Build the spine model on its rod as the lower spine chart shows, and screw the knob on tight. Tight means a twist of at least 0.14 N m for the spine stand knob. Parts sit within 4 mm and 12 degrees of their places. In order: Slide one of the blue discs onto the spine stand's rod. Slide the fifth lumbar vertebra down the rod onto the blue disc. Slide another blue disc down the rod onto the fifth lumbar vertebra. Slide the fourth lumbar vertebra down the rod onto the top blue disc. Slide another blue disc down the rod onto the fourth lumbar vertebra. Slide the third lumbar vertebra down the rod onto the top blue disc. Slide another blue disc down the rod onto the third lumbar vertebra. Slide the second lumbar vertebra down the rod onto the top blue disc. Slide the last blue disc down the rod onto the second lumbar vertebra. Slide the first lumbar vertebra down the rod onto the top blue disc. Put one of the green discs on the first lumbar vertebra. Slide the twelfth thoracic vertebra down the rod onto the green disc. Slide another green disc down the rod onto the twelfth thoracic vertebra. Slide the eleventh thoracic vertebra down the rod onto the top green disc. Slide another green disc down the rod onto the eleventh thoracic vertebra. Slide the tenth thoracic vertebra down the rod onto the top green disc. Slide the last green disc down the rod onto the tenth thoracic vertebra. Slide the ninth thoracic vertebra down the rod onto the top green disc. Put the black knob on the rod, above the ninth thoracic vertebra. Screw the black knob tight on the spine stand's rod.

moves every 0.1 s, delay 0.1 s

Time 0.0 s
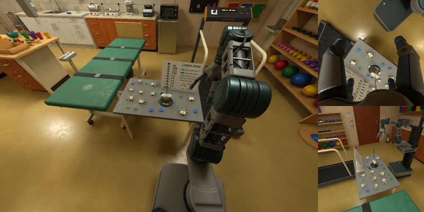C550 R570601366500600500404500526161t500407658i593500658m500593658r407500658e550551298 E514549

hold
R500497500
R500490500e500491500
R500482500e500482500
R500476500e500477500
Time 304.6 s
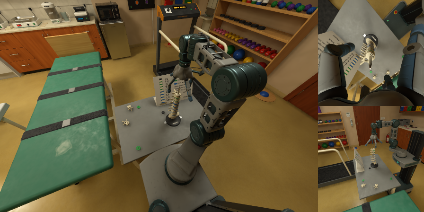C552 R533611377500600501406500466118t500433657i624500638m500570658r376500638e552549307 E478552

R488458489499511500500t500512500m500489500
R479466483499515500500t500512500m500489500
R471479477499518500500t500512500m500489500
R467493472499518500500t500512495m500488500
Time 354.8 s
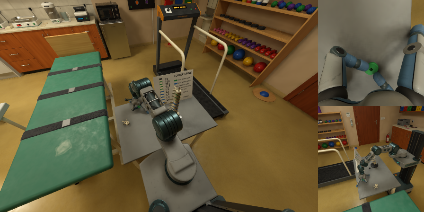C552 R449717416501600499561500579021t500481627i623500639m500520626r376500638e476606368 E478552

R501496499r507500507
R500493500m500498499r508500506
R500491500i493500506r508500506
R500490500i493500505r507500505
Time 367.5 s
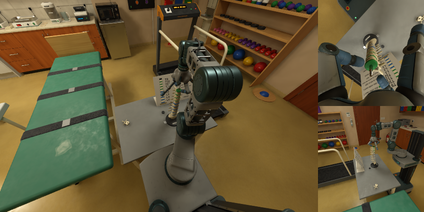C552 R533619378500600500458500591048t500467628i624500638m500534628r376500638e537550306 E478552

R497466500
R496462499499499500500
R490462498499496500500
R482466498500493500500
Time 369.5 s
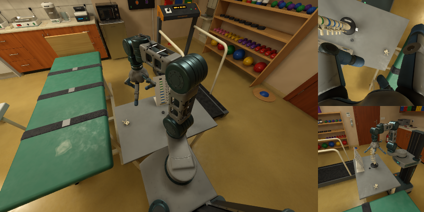C552 R469619372500600500400501506048t500467628i624500638m500534628r376500638e517550320 E478552

R467523497500481501500
R469525496500481500500
R470527497501481500500
R471529497501482501500
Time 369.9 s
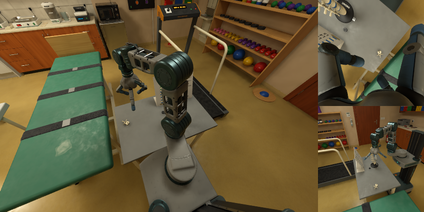C552 R454631371501600500403501475048t500467628i624500638m500534628r376500638e508551324 E478552

R473530497500482501500
R475532497500482501500
R476534498500481501500
R478535497501481501500
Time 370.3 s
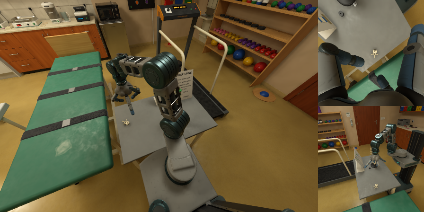C552 R444643370500600499412500453048t500467628i624500638m500534628r376500638e498554329 E478552

R481536497501481500500
R482537496500482500500
R484538497500482501500
R486538498501482501500
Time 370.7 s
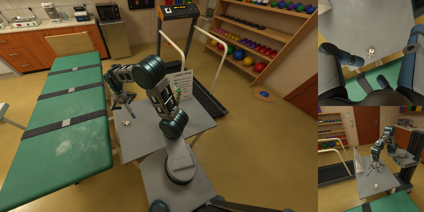C552 R436661369500600499430500428048t500467628i624500638m500534628r376500638e489559334 E478552

R488539498501481501500
R489540499500481501500
R491541500500481500500
R493541500501483500500
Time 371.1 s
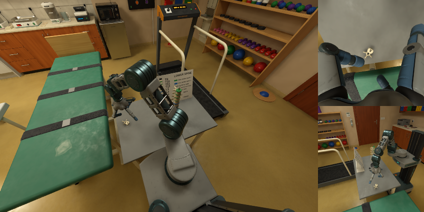C552 R432676368501600499450500414048t500467628i624500638m500534628r376500638e479566338 E478552

R495541499501488501500
R497540499
R499534500500499501500
R499527500
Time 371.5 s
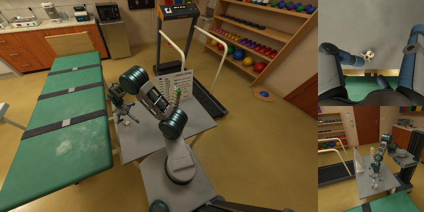C552 R430692368500600500460500409048t500467628i624500638m500534628r376500638e472575342 E478552

R499515500
hold
hold
hold
hold
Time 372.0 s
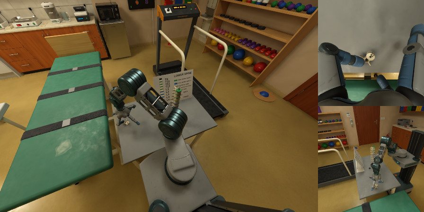C552 R430696368500600500459500409048t500467628i624500638m500534628r376500638e471577343 E478552

Rt500498504m500502504
Rt500486517m500514518
Rt500468527m500536529
Rt500451524m500548526
Rt500455511m500542514
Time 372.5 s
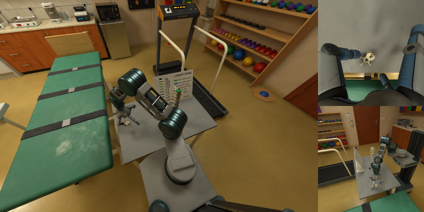C552 R430696368500600500459500409111t500434656i624500638m500564655r376500638e471577343 E478552

hold
Rm500515499
hold
Rt500499500m500504499
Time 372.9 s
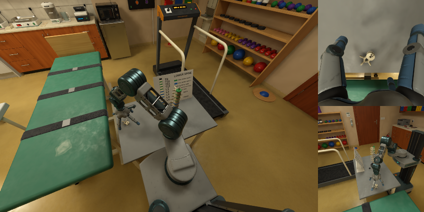C552 R430696368500600500459500409161t500407657i624500638m500593658r376500638e471577343 E478552

R500501500t500513500m500489499
R500502500
R500503501t500511500m500490499
R500504501t500511500m500490500
R500504500t500512500m500488500
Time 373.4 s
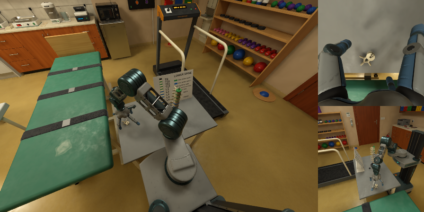C552 R430697368500600500459500409143t500420658i624500638m500581657r376500638e470578343 E478552

R500504500t500511500m500488500
R500504500t500511500m500489500
R499504500t500512500m500489500
R499503500t500512500m500488500
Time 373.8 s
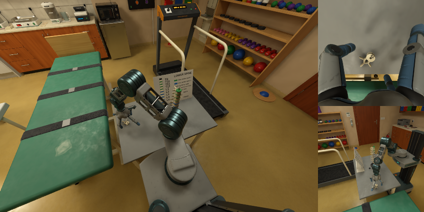C552 R430699368500600500459500409114t500435658i624500638m500568658r376500638e469579343 E478552

Rt500512500m500489500
Rt500512500m500488500
Rt500512500m500488500
Rt500512500m500488500
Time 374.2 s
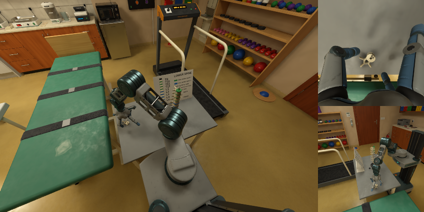C552 R430700368500600500459500409082t500452658i624500638m500553658r376500638e469579344 E478552

Rt500506500m500488500
Rt500505500m500489500
Rt500505499m500494499
Rt500502500m500496500
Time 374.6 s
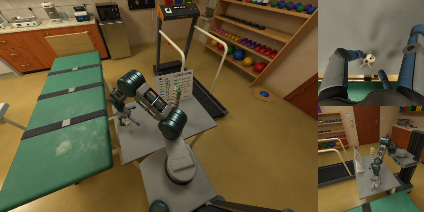C552 R430700368500600500459500409062t500460658i624500638m500541658r376500638e469579344 E478552

R500502500
R500505500m500499500
R500509500
R501515500
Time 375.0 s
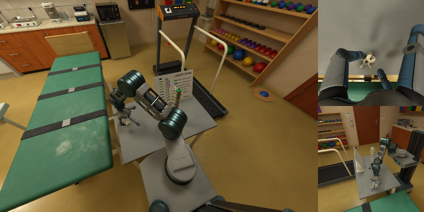C552 R430701368500600500459500409059t500461658i624500638m500539658r376500638e468581344 E478552

R500519500500501500500
R500520500
R499516500
R500511500
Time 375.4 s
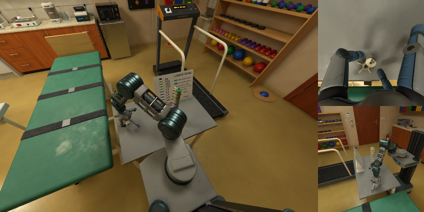C552 R430709368500600500459500409058t500461658i624500638m500538657r376500638e466586346 E478552

R500506500
hold
hold
hold
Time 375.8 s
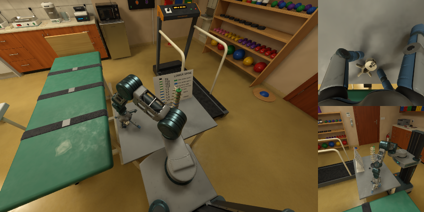C552 R430711368500600500459500409058t500461658i624500638m500538657r376500638e465587346 E478552

Rt500506500m500495500
hold
Rt500506500m500495500
Rt500506500m500495500
Rt500506500m500495500
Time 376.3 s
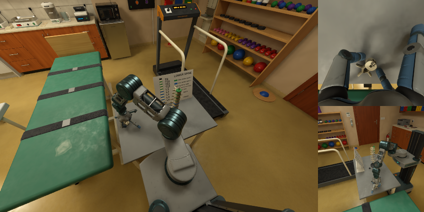C552 R430711368500600500459500409044t500470658i624500638m500532657r376500638e465587346 E478552

Rt500506500m500495500
Rt500506500m500495500
Rt500506500m500495500
Rt500506500m500495500
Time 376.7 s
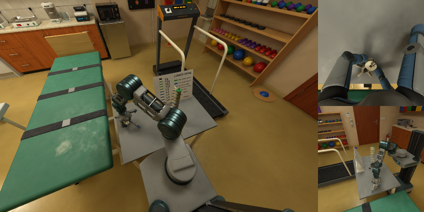C552 R430711368500600500459500409031t500477658i624500638m500527658r376500638e465587346 E478552

Rt500506500m500495500
Rt500504498m500494498
Rt500507495i497500503m500487494r503500503
Rt500511493i493500506m500480490r507500506
Ri493500506r507500506
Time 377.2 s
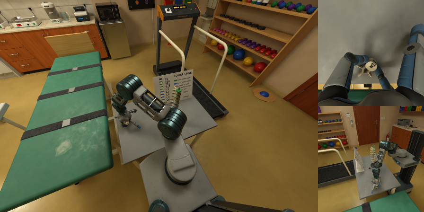C552 R430711368500600500459500409028t500479657i621500641m500525657r379500641e465587346 E478552

Rt500512495i493500506r507500506
Ri493500505r507500505
Ri493500505r507500505
Ri493500505r507500505
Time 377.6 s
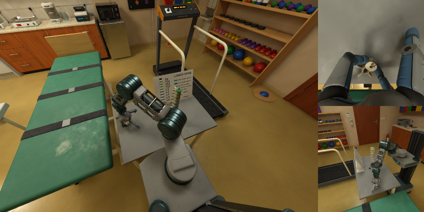C552 R430711368500600500459500409027t500479657i614500647m500525657r386500647e465587346 E478552

Ri493500505r507500505
Rt500511495i493500504r506500504
Ri497500502r502500501
hold
